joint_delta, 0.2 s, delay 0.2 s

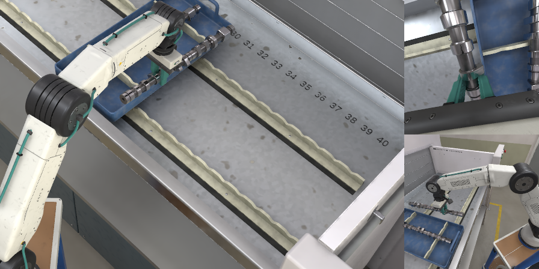R joints -56 32 73 1 78 10, 615 531 138, -4 -5 -100, -71 71 0, 24. Camera 563 -724 1632, 9 57 -81, 100 -4 9

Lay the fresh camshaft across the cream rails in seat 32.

R562446590491430445476
